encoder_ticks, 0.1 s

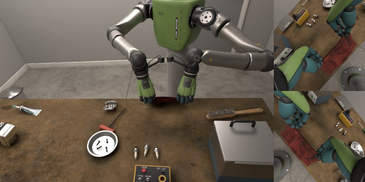R joints 83 -6 -87 65 83 -71 16, 512 190 984, -26 -21 -94, 51 80 -31, 0, tips 15 41 125, 20 53 126, 4 50 126, -13 47 121, -28 49 109. L joints 29 69 -29 128 61 -90 68, 416 305 984, -25 -21 -95, -90 -32 31, 0, tips 17 -45 121, 21 -59 125, 4 -57 124, -12 -54 122, -28 -56 110. Camera 1015 664 1611, -51 -58 -64, -69 72 -10
2995,1977,1055,2785,2989,1242,2234,0,15,41,125,20,53,126,4,50,126,-13,47,121,-28,49,109,2377,2832,1722,3505,2743,1023,2820,0,17,-45,121,21,-59,125,4,-57,124,-12,-54,122,-28,-56,110

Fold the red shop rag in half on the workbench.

2975,1946,1048,2717,2965,1298,2196,0,17,60,117,20,40,121,5,45,123,-13,47,121,-28,49,109,2352,2822,1719,3467,2676,1065,2785,0,17,-52,118,20,-52,122,4,-56,124,-12,-54,122,-28,-56,110
